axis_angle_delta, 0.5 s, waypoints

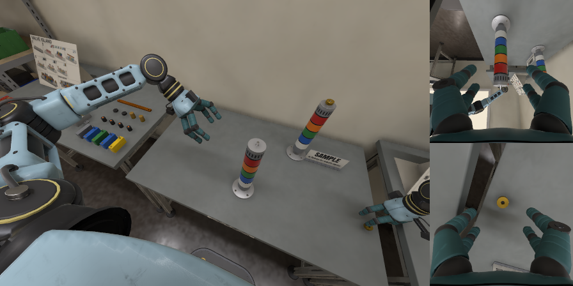R 514 -453 74, 1 0 -100, -46 89 -1, 80, tips 19 -48 131, 19 48 131, -19 48 131, -19 -48 131. L 448 199 336, 3 -70 -72, 100 4 0, 80, tips 19 48 131, 19 -48 131, -19 -48 131, -19 48 131. Base. Camera 123 31 709, 57 26 -78, 41 -91 0

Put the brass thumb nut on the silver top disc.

right position: 0.0 0.0 -1.5; gripper: 5.5; thumb: 0.0 1.4 0.0; index: 0.0 -1.5 0.0; middle: 0.0 -1.4 0.0; ring: 0.0 1.5 0.0
left gripper: 8.0; index: 0.0 0.0 0.0; middle: 0.0 0.0 0.0; ring: 0.0 0.0 0.0
base: 0.0 0.0 0.0
